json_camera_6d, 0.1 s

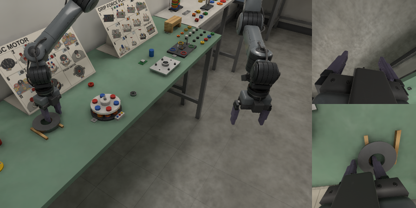R -443 46 1098, -3 76 65, -51 55 -66, 49. L 336 60 941, -3 76 65, -100 -2 -2, 94. Base. Camera 788, 3 -76 -65
{"right": {"position": [-0.443, 0.046, 1.098], "rotation": [0.858, 0.351, -0.375, -0.513, 0.548, -0.660], "gripper": 0.049}, "left": {"position": [0.336, 0.060, 0.941], "rotation": [0.000, 0.652, -0.758, -1.000, -0.021, -0.017], "gripper": 0.094}, "base": [0.000, 0.000, 0.000]}

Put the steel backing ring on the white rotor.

{"right": {"position": [-0.444, 0.047, 1.097], "rotation": [0.858, 0.350, -0.375, -0.513, 0.549, -0.660], "gripper": 0.028}, "left": {"position": [0.336, 0.060, 0.941], "rotation": [0.000, 0.652, -0.758, -1.000, -0.021, -0.017], "gripper": 0.094}, "base": [0.000, 0.000, 0.000]}
